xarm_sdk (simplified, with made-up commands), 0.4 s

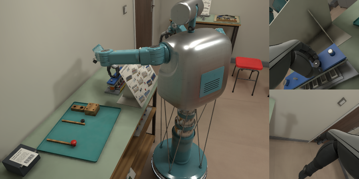R 515 -181 242, 0 0 -100, 100 0 0, 96, tips 15 -12 123, 21 106 124, 4 106 125. L 466 328 120, 0 1 -100, 69 72 1, 27, tips 16 -26 124, 24 -68 125, 6 -67 125. Base. Camera -771 836 898, 72 -40 -57, -50 -86 -3
right.set_servo_cartesian([515.3, -181.0, 241.9, 179.8, -0.2, 90.0])
right.set_gripper_position(850)
right.move_thumb(15.1, -11.9, 123.1)
right.move_index(21.2, 105.6, 124.3)
right.move_middle(4.1, 106.2, 125.3)
left.set_servo_cartesian([465.8, 328.5, 120.0, 179.6, -0.3, 136.4])
left.set_gripper_position(235)
left.move_thumb(15.9, -25.9, 124.3)
left.move_index(23.8, -67.8, 125.2)
left.move_middle(6.3, -67.0, 125.0)
base.move(0.0, 0.0, 0.0)

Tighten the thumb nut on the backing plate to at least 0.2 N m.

right.set_servo_cartesian([515.3, -180.8, 242.0, 179.8, -0.2, 90.0])
left.set_servo_cartesian([465.8, 329.6, 119.6, 180.0, 0.0, 186.3])
left.set_gripper_position(255)
left.move_thumb(14.9, -24.8, 124.3)
left.move_index(23.8, -68.0, 125.2)
left.move_middle(6.3, -68.5, 125.0)
